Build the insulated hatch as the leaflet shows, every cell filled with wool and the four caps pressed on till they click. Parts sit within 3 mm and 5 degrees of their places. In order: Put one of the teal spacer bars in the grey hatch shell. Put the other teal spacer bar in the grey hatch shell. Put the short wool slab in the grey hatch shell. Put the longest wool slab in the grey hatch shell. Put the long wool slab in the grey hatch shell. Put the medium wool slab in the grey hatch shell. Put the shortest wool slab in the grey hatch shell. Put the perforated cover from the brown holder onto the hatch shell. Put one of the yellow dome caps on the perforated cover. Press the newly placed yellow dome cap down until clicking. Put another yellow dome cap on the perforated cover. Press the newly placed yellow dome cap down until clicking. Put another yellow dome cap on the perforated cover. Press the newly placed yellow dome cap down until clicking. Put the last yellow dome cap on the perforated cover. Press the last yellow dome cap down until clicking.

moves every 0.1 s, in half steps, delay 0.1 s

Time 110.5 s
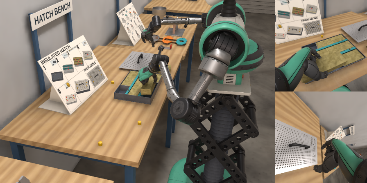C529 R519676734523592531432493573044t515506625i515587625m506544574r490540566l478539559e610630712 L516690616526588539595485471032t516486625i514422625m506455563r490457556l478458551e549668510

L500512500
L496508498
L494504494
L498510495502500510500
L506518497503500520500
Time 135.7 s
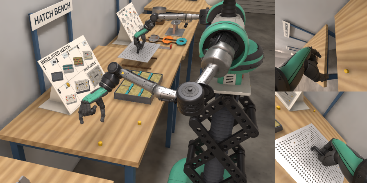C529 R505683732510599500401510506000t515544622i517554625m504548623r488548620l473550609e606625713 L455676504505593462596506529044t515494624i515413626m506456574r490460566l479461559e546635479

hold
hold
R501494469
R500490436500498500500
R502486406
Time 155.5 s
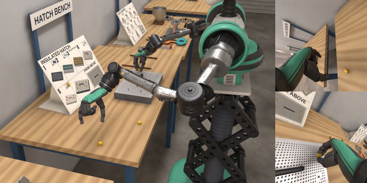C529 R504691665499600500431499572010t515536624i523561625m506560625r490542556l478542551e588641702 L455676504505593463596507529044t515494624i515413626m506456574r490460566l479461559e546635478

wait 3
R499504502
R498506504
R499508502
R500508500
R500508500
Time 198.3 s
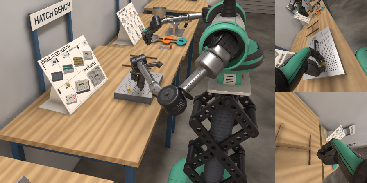C529 R519676735523592530432493573000t515548622i524551626m505546623r490543556l478542551e609621714 L505693606501600499499499400010t515465624i524441625m506440625r490458556l478458551e534653506

hold
hold
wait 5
Li499505498m500504499
hold
hold
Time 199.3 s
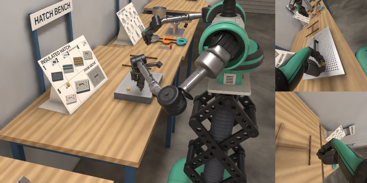C529 R519676735523592530432493573000t515548622i524551626m505546623r490543556l478542551e609621714 L505692606501600499499499400010t516465624i524441625m506440625r490457556l478458551e534653506

hold
L499502502
L500506504
L500508504
L500508500
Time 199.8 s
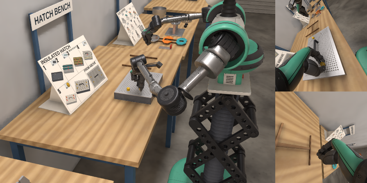C529 R519676735523592530432493573000t515548622i524551626m505546623r490543556l478542551e609621714 L505694607501600499499499400010t516465624i524441625m506440625r490457556l478458551e534653506

L500506500
L501506498
L501506498
L501506498
hold
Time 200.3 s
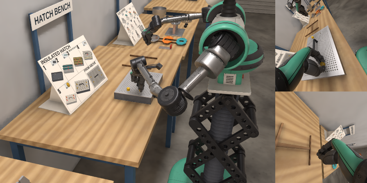C529 R519676735523592530432493573000t515548622i524551626m505546623r490543556l478542551e609621714 L505695607501600499499499400010t516465624i524441625m506440625r490457556l478458551e534654506

hold
L500500500
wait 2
L500502500t500495498i500503499m500502499
L500504500t500499500i500501500m500501500
L501500498t500501500i500499500m500499500
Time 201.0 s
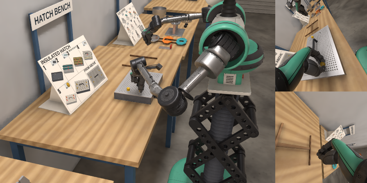C529 R519676735523592530432493573000t515548622i524551626m505546623r490543556l478542551e609621714 L505696607501600499499499400011t515466624i524441625m506440625r490457556l478458551e534654506

L501494498t500501500i500498500m500498500
L500488500t500502500i500498500m500498500
L500484500t500503500i500497500m500497500
L500482500t500503500i500496500m500497500
L500482500t500503500m500497500r500500503l500501501
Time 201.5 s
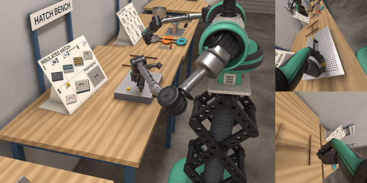C529 R519676735523592530432493573000t515548622i524551626m505546623r490543556l478542551e609621714 L505693606501600499499499400018t515470624i524437625m506436625r490457556l478458551e534653506

L500488500r500501504l501502505
Lr500504505l501501504
Lt500501500r500502505l501501506
Lr500500504
Lr500499503l500501504
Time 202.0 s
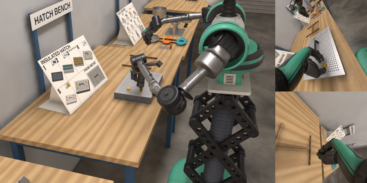C529 R519676735523592530432493573000t515548622i524551626m505546623r490543556l478542551e609621714 L505692606501600499499499400022t515472624i524435625m506434625r490460563l479461558e534653506

Lt500496500i499504500m500505500r500500503
L500502500
L500506500t500496500i500504500m500505500
L500508500t500496500i500504500m500505500
L500508500i500504500
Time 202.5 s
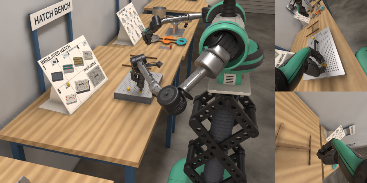C529 R519676735523592530432493573000t515548622i524551626m505546623r490543556l478542551e609621714 L505693607501600499499499400012t515467624i524440625m506441625r490460566l478461560e534653506

L500508500i500501500m500501500
L501508498t500494498i500503499m500503498r500500499l500500499
L501510498t501487496i499506498m499507498r500500497l501500497
L501512498t502482493i498509497m499509496
L500516496t502486494r500500497l501499497
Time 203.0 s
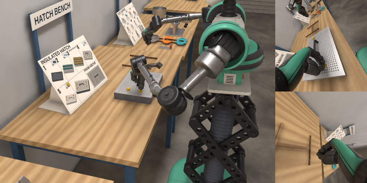C529 R519676735523592530433493573000t515548622i524551626m505546623r490543556l478542551e609621714 L505694607501600500499500400000t516457622i523447624m506445624r490460564l479461557e534653506

L500516496t501489496m500507497r500500497l501499497
Lt501492497m500503499r500500497
Lt501493498i500504499m500501500r500500497l500500498
Lt500496498i500503499r500500497l500500498
Lt500498500i500502500m500499501l500500498
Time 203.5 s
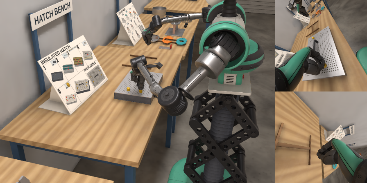C529 R520676735523592530432493573000t515548622i524551626m505546623r490543556l478542551e609621714 L505694607501600500499500400000t516455621i523446624m506449622r490460559l479460553e534653506

Lt500500501i500501500r500499498l500499498
Lm500498501
Lt500502501i500501500
L501512498t499504501i500499500m500496502r499500501l500500501
L501510498t499509502i500495500m501493502r499501502l500500503
L501508498t499513503i500492501m501489503r500501506l501501507
L501508498t499512502i500493501m501488503l500501506
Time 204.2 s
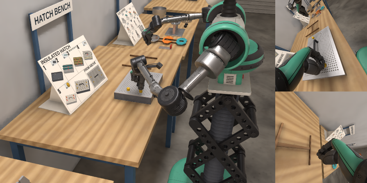C529 R519676735523592530432493573000t515548622i524551626m505546623r490543556l478542551e609622714 L505694607501600499499499400000t515460623i524442625m506447622r490460559l479460554e534653506

L501510498m500487504l500501504
L502512501m500487505r500500502
L504512502m501487506r500500502
Lm501494503r500500502
Lm500503499
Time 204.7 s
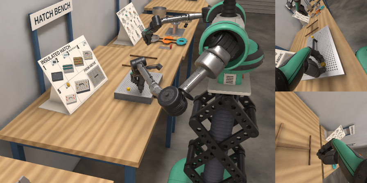C529 R519676735523592530432493573000t515548622i524551626m505546623r490543556l478542551e609622714 L505696607501600499499499400020t515470624i524437626m507432627r490460565l479461559e535654506

L501500498
Lm500504499
hold
Li500502500
Lt500496500i500506500m500506500
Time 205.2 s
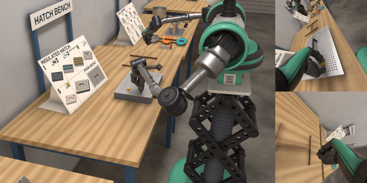C529 R519676735523592530432493573000t515548622i524551626m505546623r490543556l478542551e609621714 L505696607501600499499499400018t515470624i524437626m507437626r490460566l479461559e535654506

hold
Lt500496500m500501499
Lt501500500m500502499
Lt500496499i499504499m499505499r500500499
Lm499505499r500500497l500500498
L501498498
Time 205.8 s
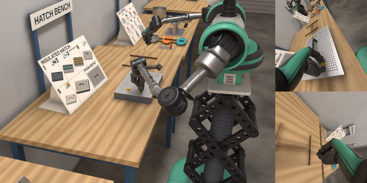C529 R519676735523592530432493573000t515548622i524551626m505546623r490543556l478542551e609621714 L505696607501600499499499400011t515467624i524441626m506440626r490460564l479461559e535654506

L499494497t500496499r500500497l501500497
L499492497t501495499m500505498
L499488497i500505498r500499498l501499498
L499484497t500496499r500499498l500499498
L498482499
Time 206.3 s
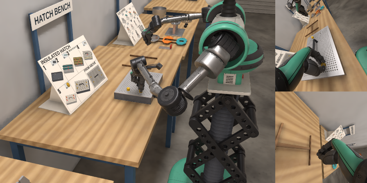C529 R519676735523592530432493573000t515548622i524551626m505546623r490543556l478542551e609621714 L505694607501600499499499400005t515463624i524445625m506441626r491459561l479460555e534653506

L500488500t500498499i499502500m500505498r499499498
hold
hold
L500498500t500502502i501501501m500501501r500501507l500501506
Lt500501502i501503501m500503501
Lt500499501m500503501
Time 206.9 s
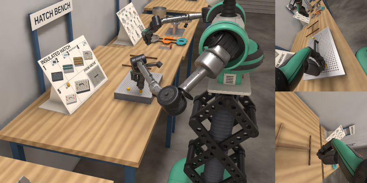C529 R519676735523592530432493573000t515548622i524551626m505546623r490543556l478542551e609621714 L505692607501600499499499400001t515462624i524447626m506446625r490460563l479461558e534653506

Lt500495500m500503500
Lt500495500
Lt500497499i499502499m500502499l500500499
Lt500495498i499503499m500503499r500500497l501500497
hold
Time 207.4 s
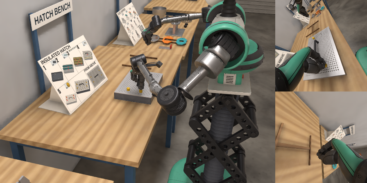C529 R519676735523592530432493573000t515548622i524551626m505546623r490543556l478542551e609621714 L505692607501600499499499400000t515459624i524450626m506449625r490460565l478461559e534653506

Li499503499m500503499r500500497l501500497
Lr500500497l500500498
Ll500500498
Lr500499498l500499498
Lr500499498
Ll500499499
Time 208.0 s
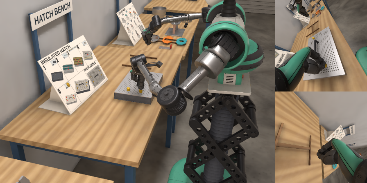C529 R519676735523592530432493573000t515548622i524551626m505546623r490543556l478542551e609621714 L505692607501600499499499400000t515459624i523450626m506450625r490459560l478459554e534653506

Lr500499499
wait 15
L500470500m500502499
L497442496500498500500t500500499i501495501m500497500r500500501l501500501
L490430485504488502500t500510501i501489501m500488501r500500502l501502503
L478438473507476504500t500516501i502484500m501480502r500503504l500501503
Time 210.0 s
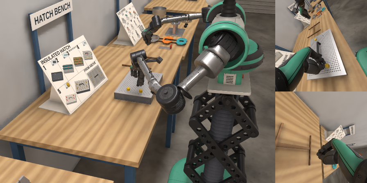C529 R519676735523592530432493573000t515548622i524551626m505546623r490543556l478542551e609621714 L504683605501600500503500400000t515461624i524445626m506446625r490458560l479460555e532650505

L471458464508468506500t500515501i500486500m500485500r500502504
L467478460508464506500i499491499r500501503l500500502
L466492457510462507500e526484450
L464494456510462507500r500499502l500500502
L465494459509462509500
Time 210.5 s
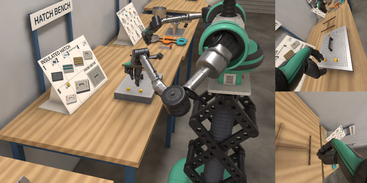C529 R519676735523592530432493573000t515548622i524551626m505546623r490543556l478542551e609621714 L495677595493600507534509406030t515476625i523431625m506431625r490460565l478461559e538646493

L465494459509462509500
L465496459510462507500
L466494457510462507500l501500500
L468494458510462507500
L471496457508462506500
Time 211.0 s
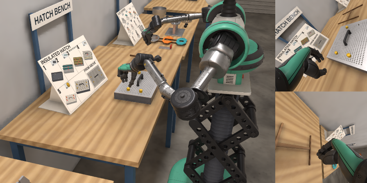C529 R519676735523592530432493573000t515548622i524551626m505546623r490543556l478542551e609621714 L486675585483598512562520424030t515476625i523431625m506431625r490460566l479461559e545644485

L471498457506462506500
L471498456504462505500
L476498456505460503500
L479498455506460501500
L480500456504460500500
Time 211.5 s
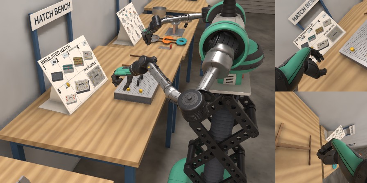C529 R519676735523592530432493573000t515548622i524551626m505546623r490543556l478542551e609621714 L479675573476597510584526452030t515476625i523431625m506431625r490460566l479461559e550644481

L481500454504460497500
L484500453504460497500
L487500452504460497500
L489502451503462495500
L491504452502462492500e499502502
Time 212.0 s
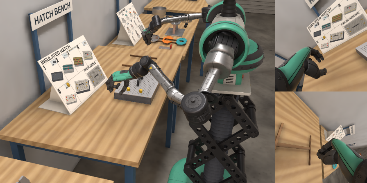C529 R519676735523592530432493573000t515548622i524551626m505546623r490543556l478542551e609621714 L475675561476597505596525485030t515476625i523431625m506431625r490460566l479461559e553646480

L494504452503460490500e498502504
L496504452503460490500e498504504
L497504451501462489500
L498506449501462489500
L499504450502462488500
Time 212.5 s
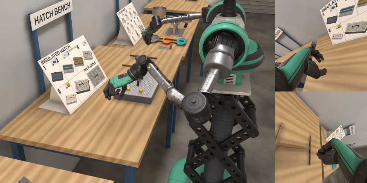C529 R519676735523592530432493573000t515548622i524551626m505546623r490543556l478542551e609621714 L474676548483599501597516520030t515476625i523431625m506431625r490460566l479461559e553647481

L501506451502462488500
L499504450502462488500
L499506450502462488500
L499504450502462488500
L499506450502464488500
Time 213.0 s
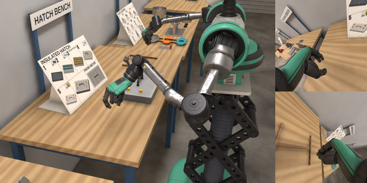C529 R519676735523592530432493573000t515548622i524551626m505546623r490543556l478542551e609621714 L475678535494600500585505552030t515476625i523431625m506431625r490460566l479461559e552648483

L501504455502468488500
L501504464500474491500
L500502479500486496500
L499500493499494497500
hold
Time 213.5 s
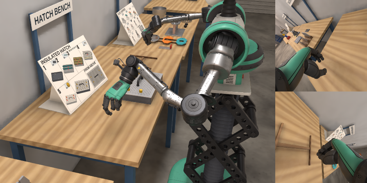C529 R519676735523592530432493573000t515548622i524551626m505546623r490543556l478542551e609621714 L475679527501600500574499567030t515476625i523431625m506431625r490460566l479461559e551649484

hold
hold
B499499497
B497493487
B492484471
B488476454
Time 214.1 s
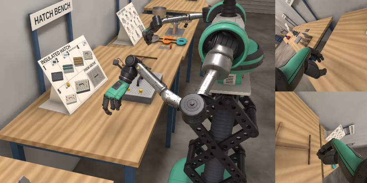C529 R524675737524592530434493575000t515548622i524551626m505546623r490543556l478542551e616621716 L474679531502600501576498565030t515476625i523431625m506431625r490460566l479461559e549649489

B484470441
B481465433
B480463430
B481465432
B483469440
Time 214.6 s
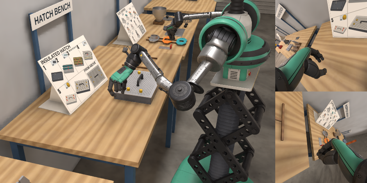C529 R574676766530592524453493588000t515548622i524551626m505546623r490543556l478542551e660621724 L480678576501600500588499547030t515476625i523431625m506431625r490460566l479461559e543649518

B486475452
B491483467
B497492484
B504498491
B511499487
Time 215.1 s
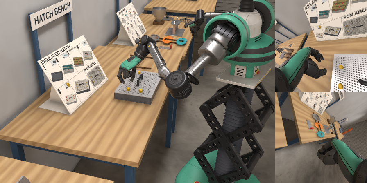C529 R604676776532593520464493593000t515548622i524551626m505546623r490543556l478542551e680621724 L487678599501600499593500536030t515476625i523431625m506431625r490460566l479461559e541649532

B519497477
B526496468
B532495460
B537493454
B540493450
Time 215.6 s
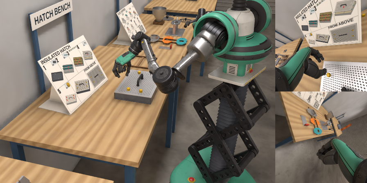C529 R614676787534592516474493596000t515548622i524551626m505546623r490543556l478542551e684621727 L478678624501600500597499525030t515476625i523431625m506431625r490460566l479461559e523649553

B541493448
B540493448
B538493451
B534494457
B529495464
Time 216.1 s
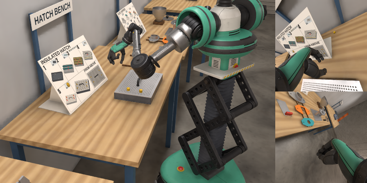C529 R633676803537592509492493599000t515548622i524551626m505546623r490543556l478542551e692621731 L470679667501600499600499507030t515476625i523431625m506431625r490460566l479461559e502649588

B522496472
B514498481
hold
hold
hold
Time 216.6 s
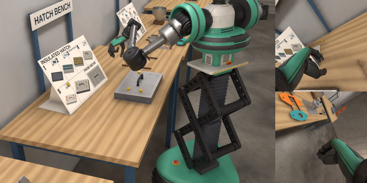C529 R641676808538592507499493600000t515548622i524551626m505546623r490543556l478542551e694621732 L469679684501600499600499500030t515476625i523431625m506431625r490460566l479461559e497649601

hold
L473500513
L447500524
L422498531
L409498536
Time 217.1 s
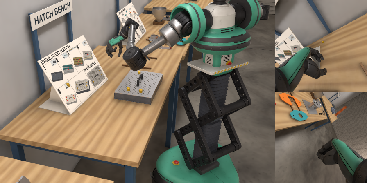C529 R641676808538592507499493600000t515548622i524551626m505546623r490543556l478542551e694621732 L462679687501600499600499500030t515476625i523431625m506431625r490460566l479461559e496649605

L400498540
L399498542
L399498542
L399498542
L400498540
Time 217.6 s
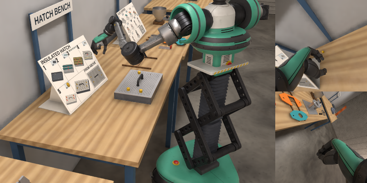C529 R641676808538592507499493600000t515548622i524551626m505546623r490543556l478542551e694621732 L437678697502600499600498500030t515476625i523431625m506431625r490460566l479461559e493646622

L400496535503500504500
L403498508
L411500476
L430510445
L453526430
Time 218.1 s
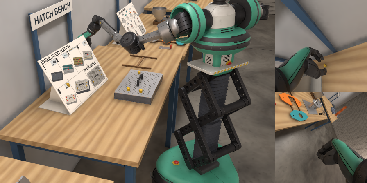C529 R641676808538592507499493600000t515548622i524551626m505546623r490543556l478542551e694621732 L413679698502600499600498500030t515476625i523431625m506431625r490460566l479461559e491639632

L475546444
L490560472
L497564492
L500556500e504510500
L500534500e502504501
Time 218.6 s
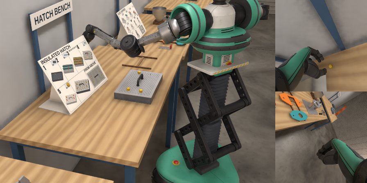C529 R641676808538592507499493600000t515548622i524551626m505546623r490543556l478542551e694622732 L408692689501600500600499500030t515476625i523431625m506431625r490460566l479461559e492643628

hold
hold
hold
hold
hold
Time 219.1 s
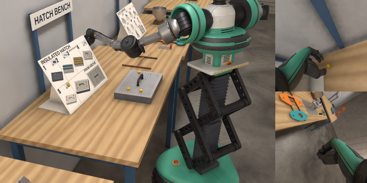C529 R641676808538592507499493600000t515548622i524551626m505546623r490543556l478542551e694621732 L408695689501600500600499500030t515476625i523431625m506431625r490460566l479461559e492643628

L500500500
L499500502
hold
L501500503
hold
hold
